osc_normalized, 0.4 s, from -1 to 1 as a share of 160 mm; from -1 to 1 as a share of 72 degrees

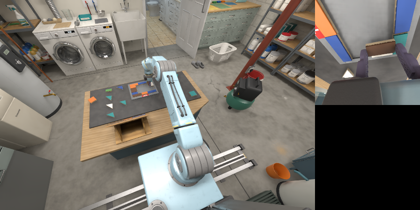R 743 -16 57, 0 0 -100, 100 -1 0, 50. Base. Camera 10 161 744, 57 -19 -80, -32 -95 0

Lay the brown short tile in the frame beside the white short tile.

[0.009, 0.006, -0.059, 0.000, 0.000, 0.000, -0.22, 0.000, 0.000, 0.000]
